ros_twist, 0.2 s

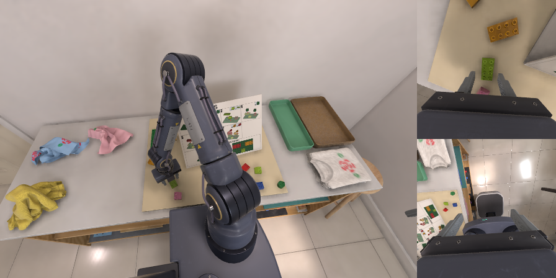R 376 32 485, 0 0 -100, 0 -100 0, 110. L -150 409 53, -1 0 -100, 92 40 0, 52. Base. Head 82 55. Camera -19 73 833, 8 57 -82, 99 -14 0

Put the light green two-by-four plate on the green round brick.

right_twist: {linear: {x: 0.000, y: 0.000, z: 0.000}, angular: {x: 0.00, y: 0.00, z: 0.00}}
right_gripper: {position: 0.110}
left_twist: {linear: {x: 0.001, y: -0.002, z: 0.002}, angular: {x: 0.00, y: 0.00, z: 0.00}}
left_gripper: {position: 0.052}
cmd_vel: {linear: {x: 0.000, y: 0.000}, angular: {z: 0.00}}
head: {pan: 0.00, tilt: 0.00}
